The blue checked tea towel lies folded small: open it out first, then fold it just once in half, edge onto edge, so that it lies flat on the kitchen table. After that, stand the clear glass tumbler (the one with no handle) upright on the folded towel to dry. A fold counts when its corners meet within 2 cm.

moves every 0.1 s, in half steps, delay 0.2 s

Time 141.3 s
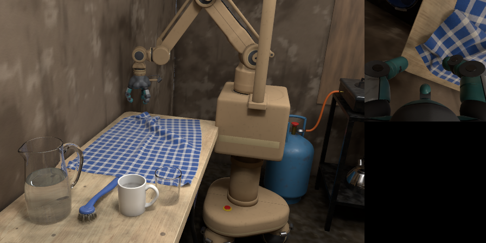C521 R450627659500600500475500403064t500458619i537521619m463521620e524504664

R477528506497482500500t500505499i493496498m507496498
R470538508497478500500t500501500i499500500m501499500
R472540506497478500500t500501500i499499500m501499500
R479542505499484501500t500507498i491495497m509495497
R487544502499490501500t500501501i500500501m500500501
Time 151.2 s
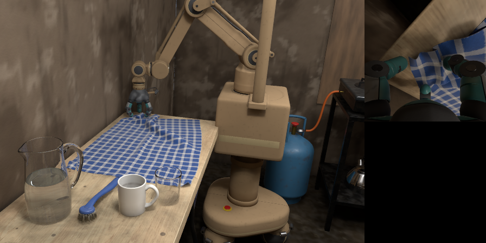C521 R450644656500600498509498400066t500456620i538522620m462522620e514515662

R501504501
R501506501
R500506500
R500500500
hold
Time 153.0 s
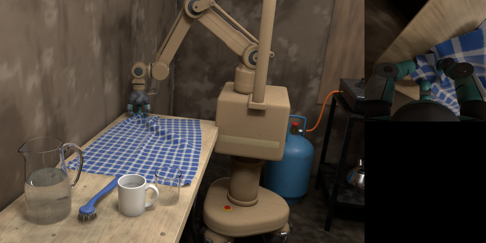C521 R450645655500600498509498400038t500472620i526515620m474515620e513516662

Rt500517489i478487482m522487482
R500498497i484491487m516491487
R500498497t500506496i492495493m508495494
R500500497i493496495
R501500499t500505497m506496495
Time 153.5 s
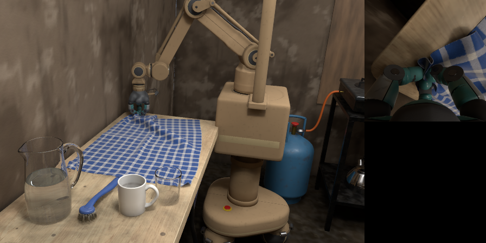C521 R450645655500600498509498400004t500486613i510506611m490506610e513516662

R501500499t500504498i494496495m506497495
R500498497i494497496m505497496
Rt500503499i495497497m505497497
Rt500502499i496498497m504498498
R501500501t500501500i497498498m503498499
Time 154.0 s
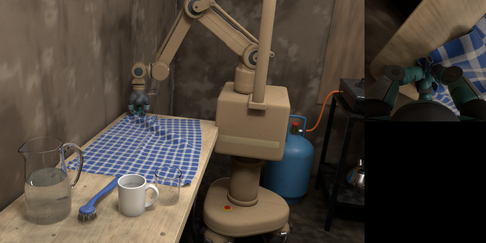C521 R450645654500600498509498400004t500486614i510506613m490506613e513516661

Ri498499499m501499499
Rt500499502i500500501m500500501
Rt500498502i501501502m498501502
R500498500t500502499i496498498m503498498
R500496500t500509494i489494490m510494490
R500494500t500510492i488493488m512493488
Rt500509494
R501496499
R503492497
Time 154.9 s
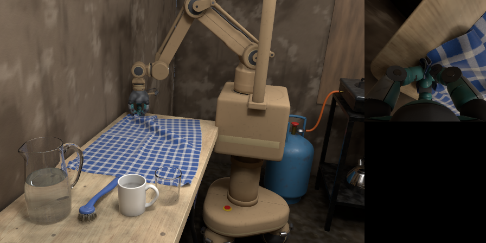C521 R450644654500600498509498400003t500487614i510506613m490506613e514515661

R503484494
R504476493
R504470490
R505466489
R505466489
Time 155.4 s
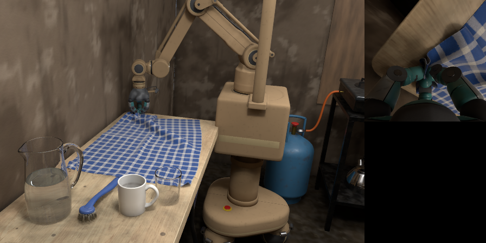C521 R450640653500600498509498400003t500487614i510506613m490506613e515513661

R505468489
R506476491
R503488494
hold
hold
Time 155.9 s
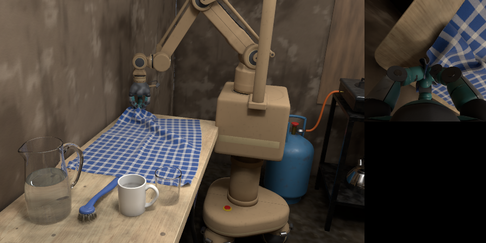C521 R452633650500600498509498400003t500487614i510506613m490506613e521507660

hold
R503472489499504501500
R504442473497510503500
R506424462497514503500
R505422457496516504500
R501422448496516504500
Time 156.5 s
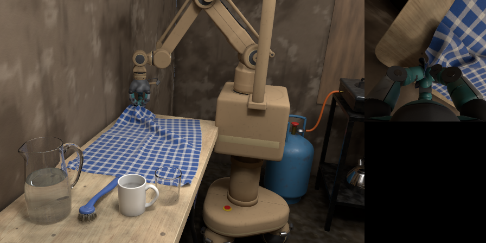C521 R452627647499600497506497400003t500487614i510506613m490506613e524503659

R498422439494516506500
R493428432494518506500
R490432427494518506500
R488434424496518504500
R487434421494518503500
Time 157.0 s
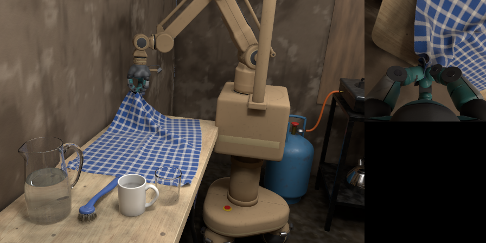C521 R452607633495600494491493401003t500487614i510506613m491505613e537494656

R487434421493516504500
R487436421493516504500
R487436421493518504500
R486438422493518504500
R482444418493518504500
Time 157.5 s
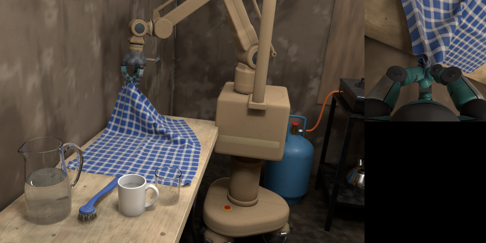C521 R448590613490599491476489404003t500487614i510506613m491505613e543491652

R476456413493518504500
R469478409493518504500
R462498410490518504500
R456518413490518504500
R455530417492518503500
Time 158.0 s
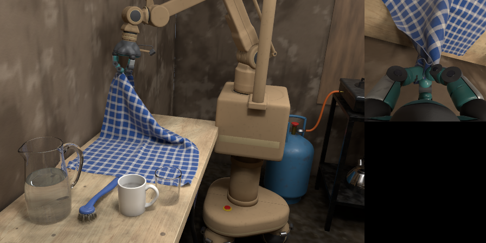C521 R443578591485598488461483410002t500487614i510506614m491505613e542494645

R454538419492518503500
R454542419492516503500
R455548423492518503500
R458554426492518503500i488493488
R465558435493516504500
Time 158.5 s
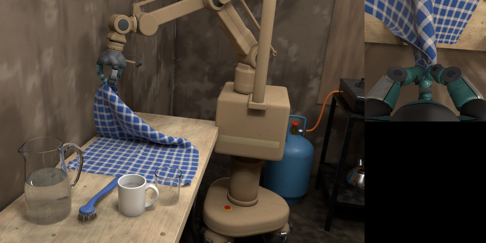C521 R429586566480597483446475419002t500487614i510506614m491505613e528511631

R472562445493514504500
R480566455492512503500
R484568462493512502500
R488570466493512502500
R492570470494510503500
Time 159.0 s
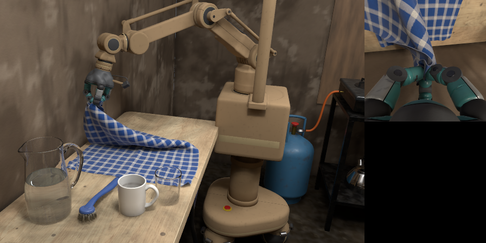C521 R422603551476595480436469429002t500487614i510506614m491505613e520527622

R494572475494510503500
R494572475494510500500
R494572475494512500500
R494570475493512502500
R495562479496508501500
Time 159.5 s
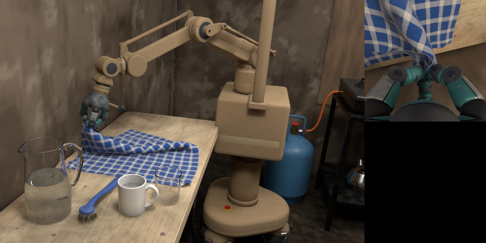C521 R420620544473594478431465437002t500487614i510506614m491505613e517538617

R497550483496506501500
R498526490
hold
hold
hold
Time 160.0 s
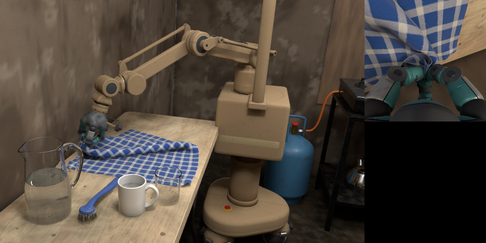C521 R418634539470593477427462443002t500487614i510506614m491505613e516551614

R501502496503492503500
R503504491506484506500
R503506489507478507500
R503506489507474507500
R503508489506472508500
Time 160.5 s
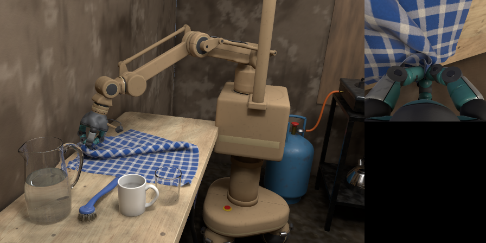C521 R419635537470592477434462435002t500487614i510506614m491505613e516552613

R503508489506474508500
R503506489507474507500
R504506487507474507500
R504506487506474508500
R503506489506474508500
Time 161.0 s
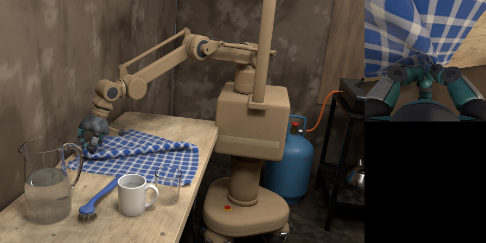C521 R419637535469592475452463420002t500487614i510506614m491505613e516554612

R503506491507478507500
R501504493506484506500
R503502494
R501500499
hold
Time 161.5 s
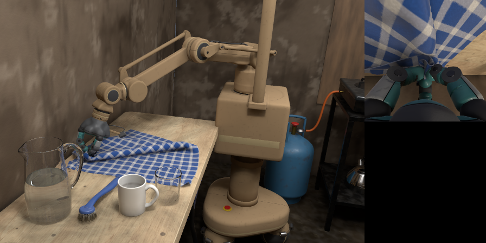C521 R420639532468591474470465411002t500488614i510506614m491505613e516557611

hold
Rt500506495i490494490m509495491
Rt500498500i499500498m500500499
R501498501500498500500t500488504i511506504m489506505
Rt500484505i515508506m485509506
R500498500500500500500t500486505i515509506m485509506
Ri509505504m491505504
Rt500497501
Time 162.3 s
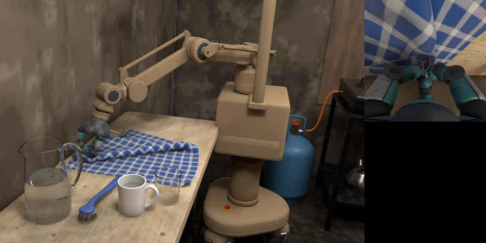C521 R420639532469591474471465411024t500476618i518511617m482511617e516557611

hold
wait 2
R503470503t500497500i503502500m497502500
R506442506t500494500i506503500m494503500
R510426515500498500500t500491500i508505500m491505500
R515432528501496499500t500489500i510506500m490506500
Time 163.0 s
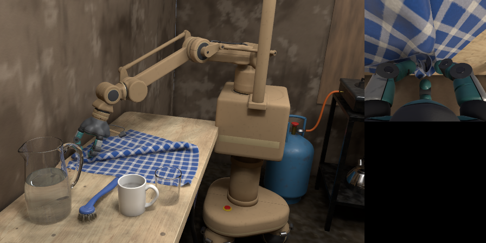C521 R420635532469591474471465411039t500470620i526515620m475515620e517552612

R523454556510488496500t500491500
R532478582515480493500
R537496597517476491500
R538504601517474491500
R540506603520474491500
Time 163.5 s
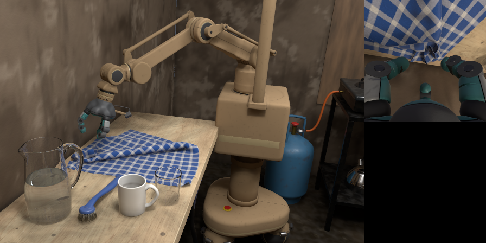C521 R426623546474594478479472406062t500458620i536521620m464521620e520532619

R538506604518474490500
R540506605517474488500
R540506605517474488500
R540506603517474488500
R538506601515474487500
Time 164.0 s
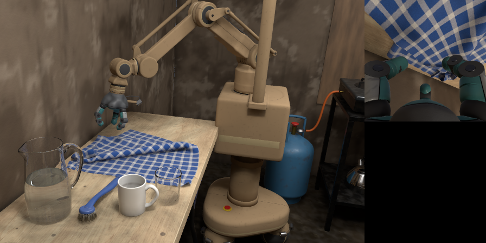C521 R435624569485598486498485401064t500457620i536521620m464521620e521521627

R538506601514474486500
R535506596513476487500
R529504576511480491500
R521504556510486493500
R510502530
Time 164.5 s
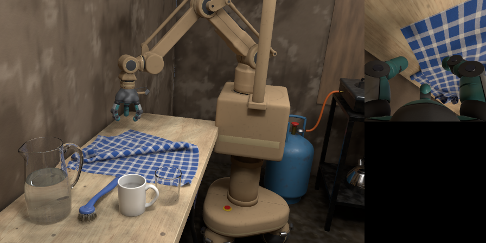C521 R446626595497600496520496402064t500457620i536521620m464521620e523513636

hold
hold
hold
R500524506499498499500
R500550508497498500500
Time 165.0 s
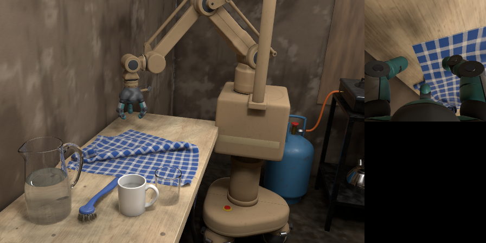C521 R448627603500600500526500404064t500457620i536521620m464521620e523511638

R500562508497498500500
R500558506
R500548503499500499500
R500538500
R501522501
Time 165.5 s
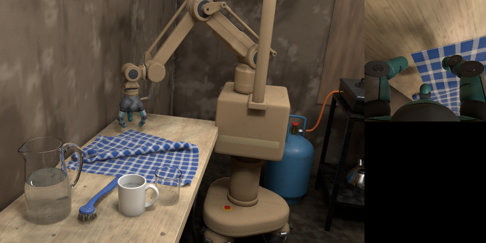C521 R448638604500600498528498404064t500457620i536521620m464521620e518518637

hold
hold
hold
R500500500
R500502500
R500504500
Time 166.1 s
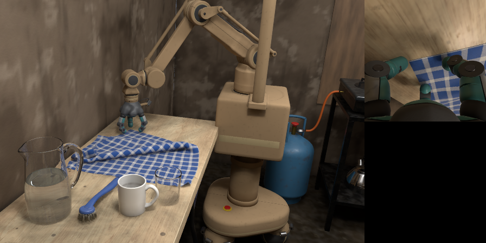C521 R448643605501600498527497404064t500457620i536521620m464521620e516521637

R500504500
R500504500
R500504500
R500506500
R501506501
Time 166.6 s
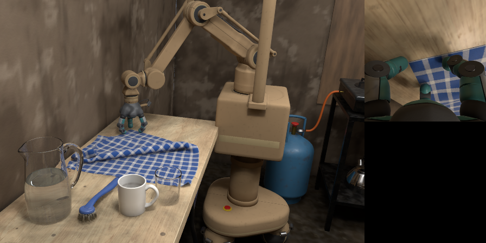C521 R448644604501600498527497404064t500457620i536521620m464521620e516522636

R500498500
Rm499500500
hold
R501500501
hold
hold
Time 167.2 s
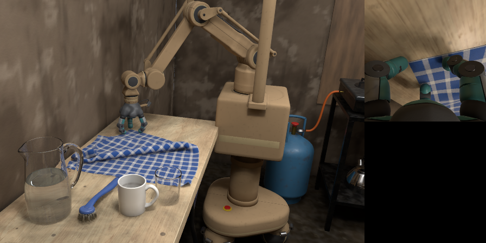C521 R448645605501600498527498404064t500457620i536521620m463521620e515522636

R501500499t500502500i498499500m502499500
R501500496t500506500i495497500m505497500
Rt500509500i492495500m508495500
R501500496t500511500i490494500m510494500
Rt500512500i489494500m511494500
R501500496t500512500i489494500m511493500
R501500496t500505498i494496497m506496497
